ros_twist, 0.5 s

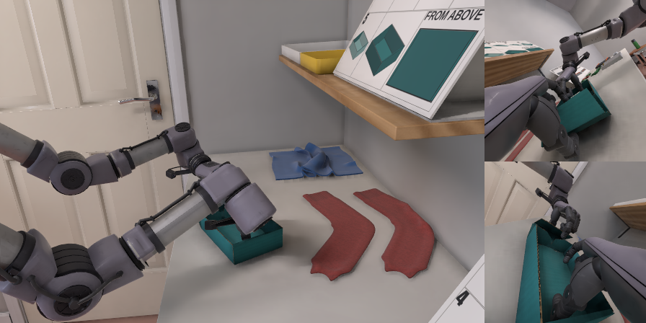R 617 -56 20, 17 30 -94, 43 83 34, 41, tips 15 8 114, 24 84 119, 5 44 74, -11 40 66, -27 38 59. L 614 59 42, 8 -61 -79, -9 78 -61, 41, tips 15 -8 118, 24 -85 119, 5 -44 74, -11 -40 66, -27 -37 59. Base. Camera 264 -751 490, 42 84 -35, 88 -47 -6

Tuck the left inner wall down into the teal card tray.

right_twist: {linear: {x: 0.000, y: 0.000, z: 0.000}, angular: {x: 0.00, y: 0.00, z: 0.00}}
right_gripper: {position: 0.052}
right_thumb: {thumb_x: 0.000, thumb_y: 0.000, thumb_z: 0.000}
right_index: {index_x: 0.000, index_y: 0.000, index_z: 0.000}
right_middle: {middle_x: 0.000, middle_y: 0.000, middle_z: 0.000}
right_ring: {ring_x: 0.000, ring_y: 0.000, ring_z: 0.000}
right_little: {little_x: 0.000, little_y: 0.000, little_z: 0.000}
left_twist: {linear: {x: -0.002, y: -0.046, z: 0.029}, angular: {x: -0.21, y: -0.02, z: -0.03}}
left_gripper: {position: 0.040}
left_thumb: {thumb_x: 0.000, thumb_y: 0.000, thumb_z: 0.000}
left_index: {index_x: 0.000, index_y: 0.010, index_z: -0.014}
left_middle: {middle_x: 0.000, middle_y: 0.000, middle_z: 0.000}
left_ring: {ring_x: 0.000, ring_y: 0.000, ring_z: 0.000}
left_little: {little_x: 0.000, little_y: 0.000, little_z: 0.000}
cmd_vel: {linear: {x: 0.000, y: 0.000}, angular: {z: 0.000}}
